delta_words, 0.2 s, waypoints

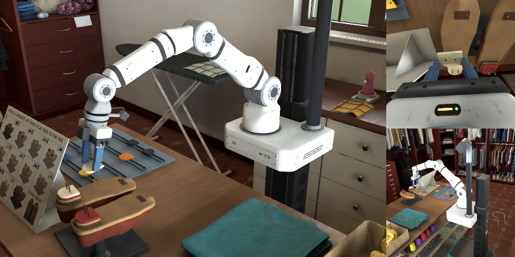R -307 591 1098, -19 97 -15, 66 1 -75, 52. Base. Camera 806, -1 41 91, 100 2 0

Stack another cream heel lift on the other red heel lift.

R right 7 near 65 tipnear 2 cw 2 tipleft 3 close 10 B500500500
